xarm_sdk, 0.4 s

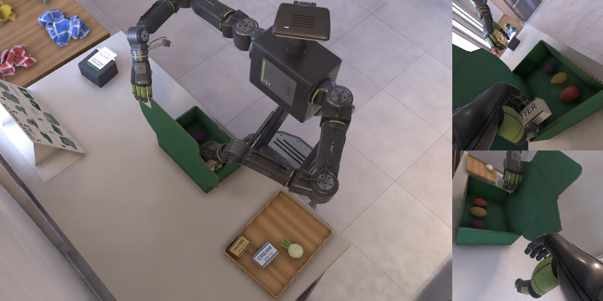R 414 -371 952, 5 6 -100, 62 78 8, 51, tips 15 14 124, 21 80 125, 4 80 125, -13 81 122, -28 82 110. L 441 9 920, 17 0 -99, 1 100 0, 30, tips 16 -22 124, 21 -67 125, 4 -67 125, -13 -66 122, -28 -63 109. Base. Camera 1019 652 2506, -36 -35 -87, -72 70 1
right.set_servo_cartesian([413.6, -371.0, 951.7, 175.2, 0.2, 141.3])
right.set_gripper_position(453)
right.move_thumb(14.7, 13.6, 124.3)
right.move_index(21.1, 79.8, 124.9)
right.move_middle(3.9, 79.8, 125.0)
right.move_ring(-12.9, 80.9, 121.7)
right.move_little(-27.6, 82.2, 109.5)
left.set_servo_cartesian([440.9, 9.2, 920.4, 179.9, 9.9, 179.3])
left.set_gripper_position(265)
left.move_thumb(15.6, -21.9, 124.1)
left.move_index(21.4, -66.7, 125.2)
left.move_middle(3.9, -66.8, 124.8)
left.move_ring(-13.0, -66.4, 121.5)
left.move_little(-27.8, -62.9, 109.5)
base.move(0.0, 0.0, 0.0)

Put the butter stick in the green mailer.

right.set_servo_cartesian([413.5, -371.0, 951.8, 175.2, 0.2, 141.3])
right.set_gripper_position(456)
right.move_thumb(14.8, 13.7, 124.3)
right.move_index(21.1, 79.4, 124.9)
right.move_middle(3.9, 79.2, 125.0)
right.move_ring(-12.8, 81.1, 121.7)
right.move_little(-27.6, 82.1, 109.5)
left.set_servo_cartesian([438.9, -26.9, 855.9, 180.2, 10.1, 177.8])
left.set_gripper_position(135)
left.move_thumb(16.1, -34.7, 121.5)
left.move_index(21.1, -58.3, 123.1)
left.move_middle(4.0, -63.3, 123.8)
left.move_ring(-12.8, -64.6, 121.1)
left.move_little(-27.8, -62.8, 109.5)
base.move(-0.3, -0.1, 0.0)
